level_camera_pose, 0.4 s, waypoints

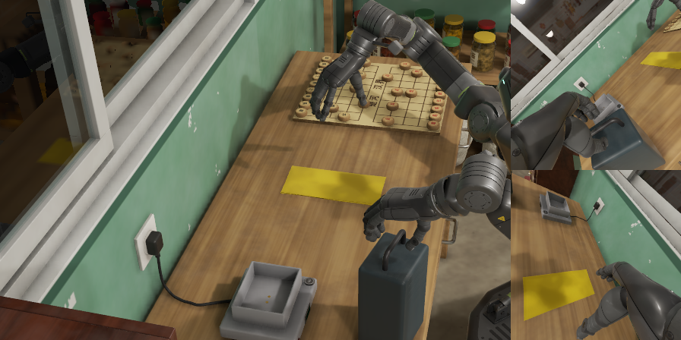R 142 971 1629, 0 100 0, -88 0 -47, 96, tips 15 -12 123, 21 106 124, 4 106 125, -13 107 122, -28 104 102. L 185 909 1077, -18 98 10, 83 21 -51, 44, tips 15 -17 124, 21 -76 125, 4 -76 125, -12 -77 122, -27 -79 109. Camera 1153, -4 57 82, 100 7 0
R535743657500600500412500453096t500500500i500500500m500500500r500500500l500500500 L546727519482598510583521449044t500500500i500500500m500500500r500500500l500500500

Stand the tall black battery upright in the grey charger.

L546733519482598511583521449044i500499500
